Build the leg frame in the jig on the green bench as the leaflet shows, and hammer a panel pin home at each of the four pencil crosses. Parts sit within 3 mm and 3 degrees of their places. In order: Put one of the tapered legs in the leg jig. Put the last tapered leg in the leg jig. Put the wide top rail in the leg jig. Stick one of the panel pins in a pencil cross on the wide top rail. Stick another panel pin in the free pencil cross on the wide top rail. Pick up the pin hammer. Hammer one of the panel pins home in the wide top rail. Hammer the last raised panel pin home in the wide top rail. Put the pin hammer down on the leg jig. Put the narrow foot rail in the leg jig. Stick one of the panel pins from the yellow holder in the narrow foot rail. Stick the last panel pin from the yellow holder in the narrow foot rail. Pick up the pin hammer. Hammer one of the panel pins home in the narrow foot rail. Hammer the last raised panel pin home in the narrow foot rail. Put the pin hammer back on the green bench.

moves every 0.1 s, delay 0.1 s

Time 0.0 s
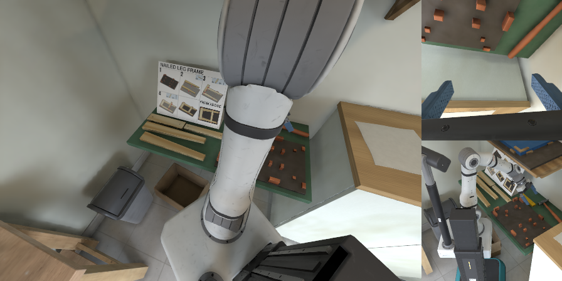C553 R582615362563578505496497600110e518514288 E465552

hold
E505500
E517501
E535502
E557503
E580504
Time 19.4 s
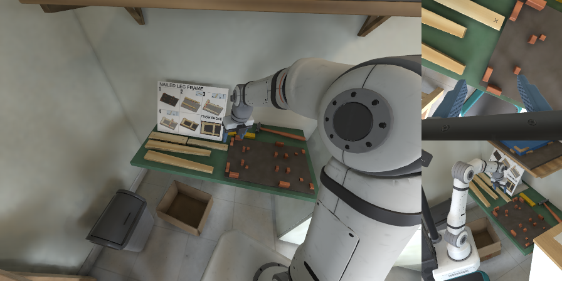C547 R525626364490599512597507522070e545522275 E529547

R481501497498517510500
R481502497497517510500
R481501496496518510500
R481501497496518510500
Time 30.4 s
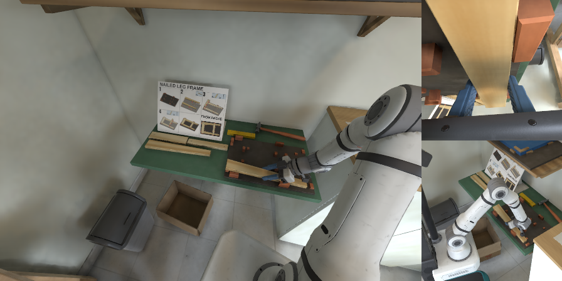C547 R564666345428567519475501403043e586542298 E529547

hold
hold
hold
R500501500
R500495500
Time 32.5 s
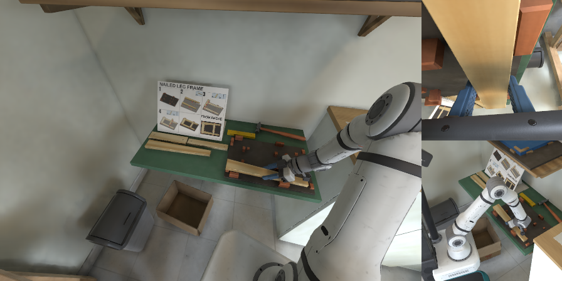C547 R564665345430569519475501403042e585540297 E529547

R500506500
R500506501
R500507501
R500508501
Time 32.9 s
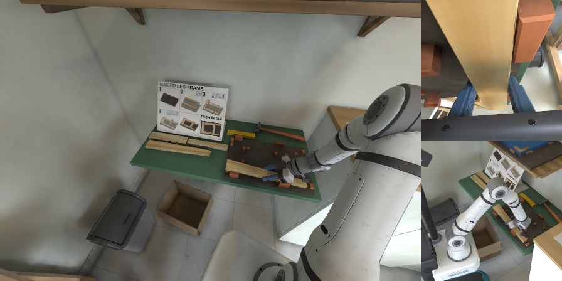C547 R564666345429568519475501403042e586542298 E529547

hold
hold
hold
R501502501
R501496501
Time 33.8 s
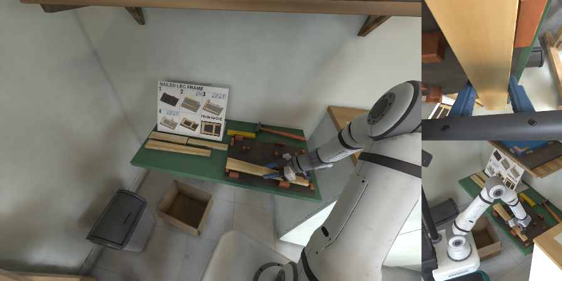C547 R565662346431569519475501403042e584539295 E529547

R502491501
hold
hold
hold
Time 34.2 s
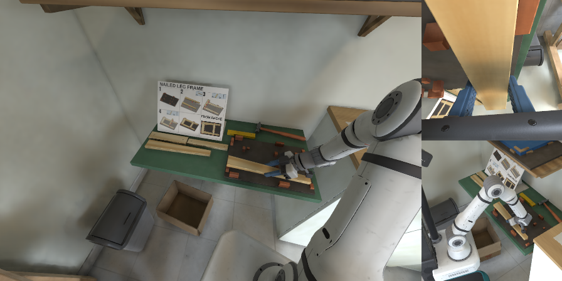C547 R565659346430569519475501403042e583537293 E529547

R500505499
R500510498499500500500
R500512499
R499510499
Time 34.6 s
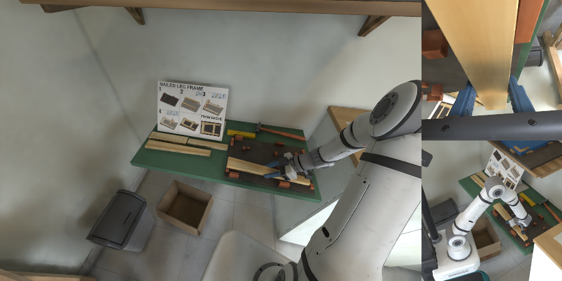C547 R565662345430569518475500403042e584538294 E529547

R497507498
R496506497
R497505498
R499506499
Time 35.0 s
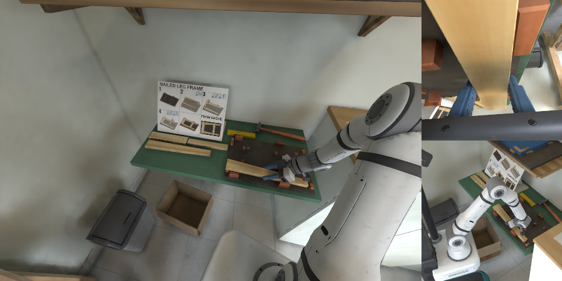C547 R564665345430569518475500403042e585540296 E529547

R500506500
R500506501500500499500
R500507501
R501508501
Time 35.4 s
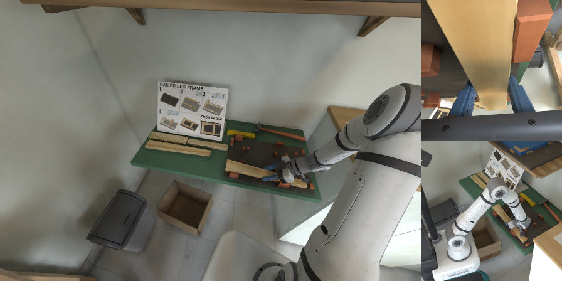C547 R564666345430569518475500403042e585541298 E529547

hold
hold
hold
R501502501499500497500
R503495501499500496500
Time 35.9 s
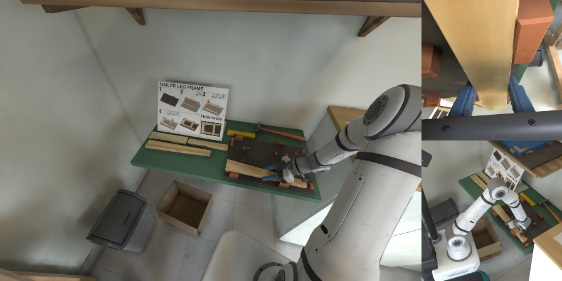C547 R564666345429568518475500403042e586542298 E529547

R507490501499500496500
R510486499500500496500
R513488498500499498500
R513491499500499499500
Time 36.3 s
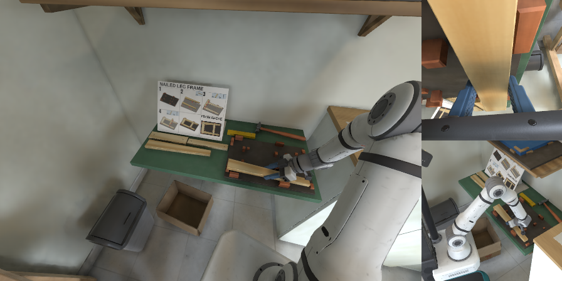C547 R567662345433572518475501403042e584538293 E529547

R509495500
hold
hold
hold
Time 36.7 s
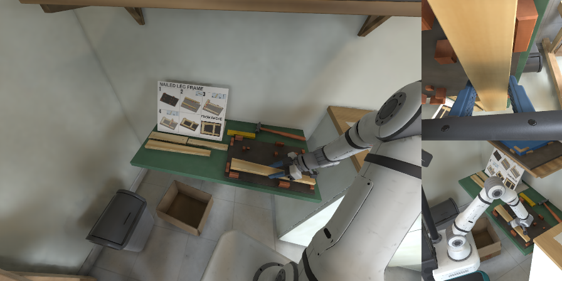C547 R570661345433573517476501403042e585538293 E529547

hold
R499504499499501499500
R498509499499501498500
R497511499
R497509499
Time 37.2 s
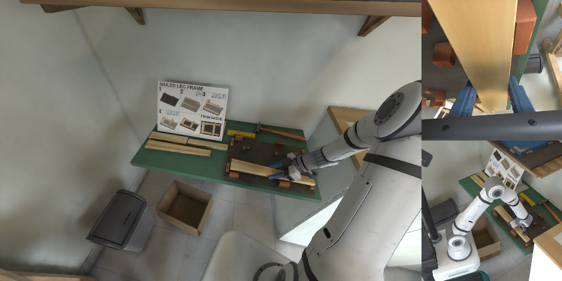C547 R570663344435574517475500403042e585539294 E529547

R497507498
R497506497
R498505498
R499506499
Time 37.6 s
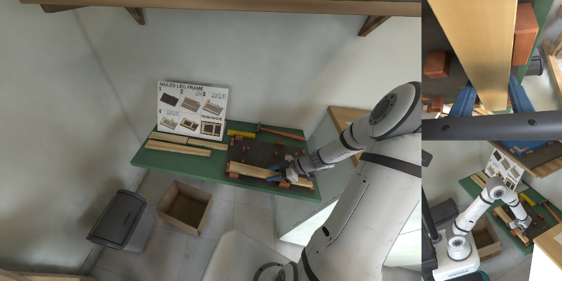C547 R569666344435574517475501403042e585540295 E529547

R499507499
R500507499
R500505500
R500504500
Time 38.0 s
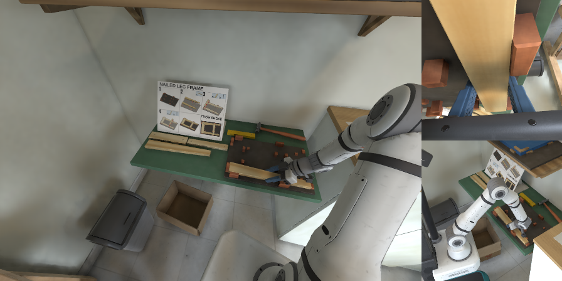C547 R569669344435574517475500403042e586541297 E529547

hold
hold
hold
R500500500
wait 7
R500500500500500500516
hold
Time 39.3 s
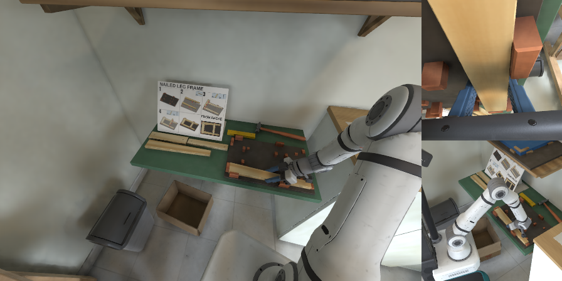C547 R569669344435574517475500403042e586541297 E529547

hold
hold
hold
hold
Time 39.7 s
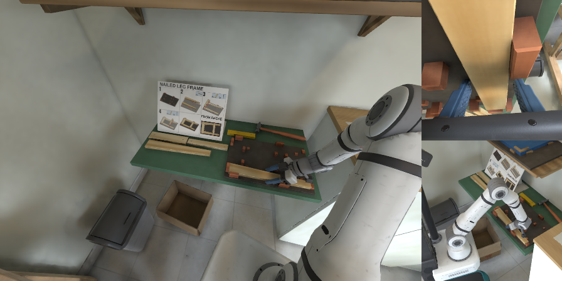C547 R569669344435574517475500403058e586541297 E529547

R500498500
R499489500
R497479502
R488467505
R478463509
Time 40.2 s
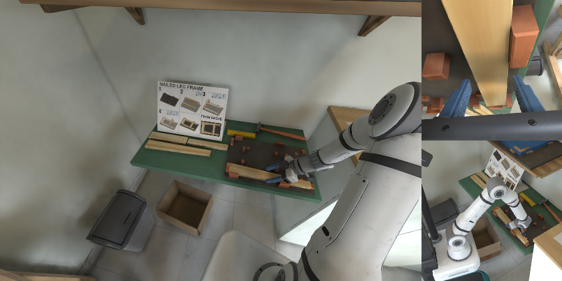C547 R568663344435574517475500403058e582537293 E529547

R464467513
R454476516
R450482519500499501500
R451485520
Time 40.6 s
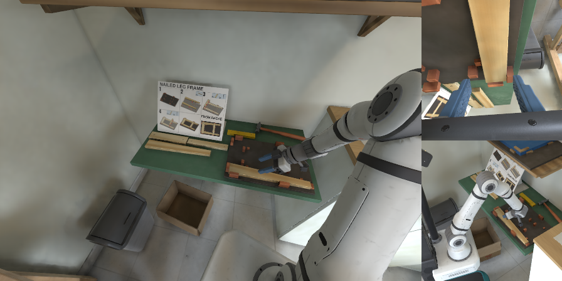C547 R555652349435574517475500403058e573531289 E529547

R451486521
R449488520501499502500
R448490520
R449492520
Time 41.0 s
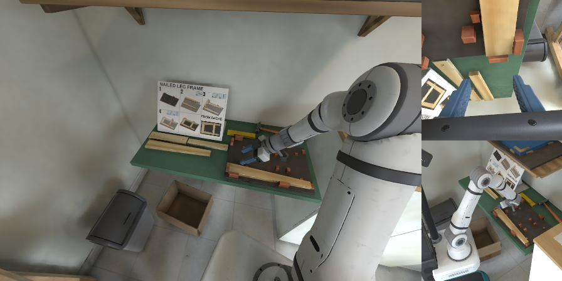C547 R535646357434573516476500403058e562530290 E529547

R449492520500500501500
R449492520
R450492520501499502500
R450492520
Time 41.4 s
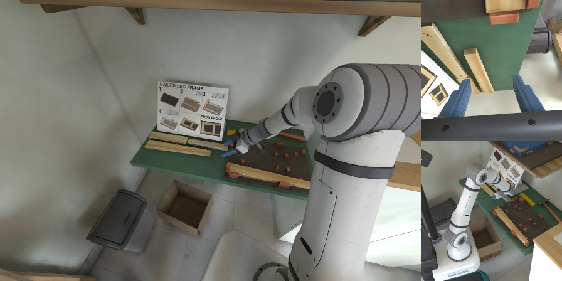C547 R514643365433573516477500403058e553531293 E529547

R450492520
R449492520500500501500
R448491519500499501500
R448491519
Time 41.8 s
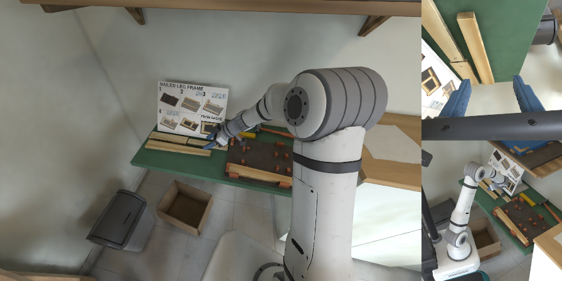C547 R490639374432572515478500402058e541535297 E529547

R448491519501499501500
R449492519
R449492521501500502500
R449492522
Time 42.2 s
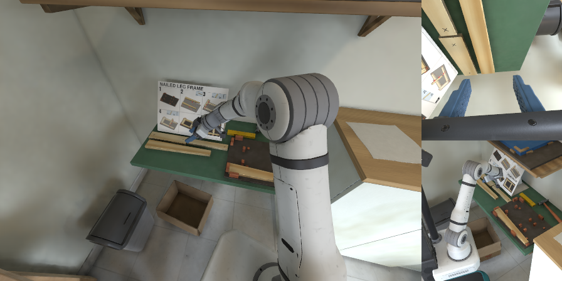C547 R469636382431571514480500402058e531540302 E529547

R450492520500500501500
R454491517
R463492513
R474494509
